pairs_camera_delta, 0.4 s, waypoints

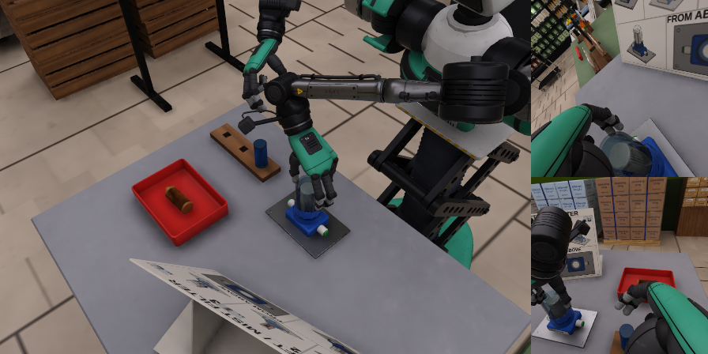R 22 -178 990, 40 89 20, -82 45 -36, 65, tips 15 7 124, 24 86 125, 6 87 125, -9 40 66, -21 39 60. L 91 29 908, 4 67 74, -58 -59 57, 73, tips 15 -3 124, 24 -91 125, 6 -90 125, -10 -40 66, -21 -39 59. Base. Camera 809, -5 -67 -74

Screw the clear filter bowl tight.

R: position x=+1 y=-1 z=+0 rotation rx=-0.1 ry=-0.1 rz=+0.0 grip=+1 thumb thumb_x=+0 thumb_y=-1 thumb_z=+0 index index_x=+0 index_y=+0 index_z=+0 middle middle_x=+0 middle_y=+0 middle_z=+0 ring ring_x=+0 ring_y=+0 ring_z=-1 little little_x=+0 little_y=+0 little_z=+0 | L: position x=+1 y=+0 z=+0 rotation rx=+0.0 ry=+0.2 rz=+0.1 grip=-6 thumb thumb_x=+0 thumb_y=-5 thumb_z=+0 index index_x=+0 index_y=+4 index_z=+0 middle middle_x=+0 middle_y=+4 middle_z=+0 ring ring_x=+0 ring_y=+0 ring_z=-1 little little_x=+0 little_y=+0 little_z=+0 | base forward=+0 left=+0 turn_left=+0.0
